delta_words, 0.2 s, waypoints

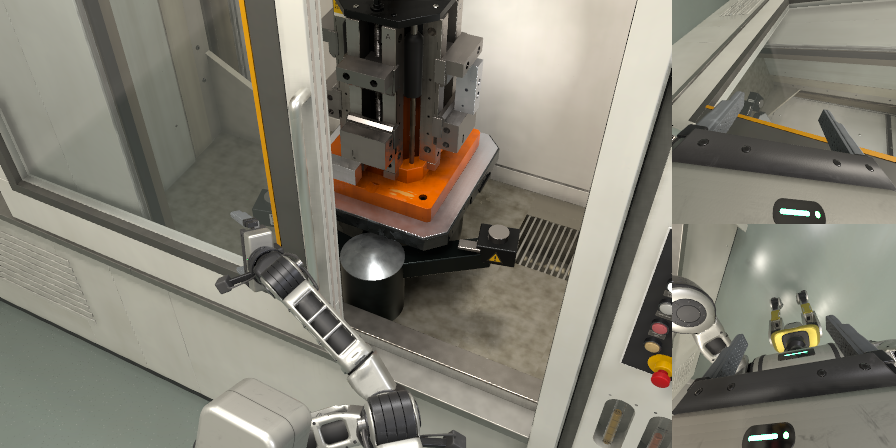R 24 1059 501, 0 100 0, 28 0 -96, 110. L -244 1076 1027, -48 39 79, -1 -90 43, 105. Camera 2421, -4 71 70, 100 5 0

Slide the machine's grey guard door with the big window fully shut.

R right 0 L right 3 up 3 away 10 tipaway 9 tipleft 10 close 8
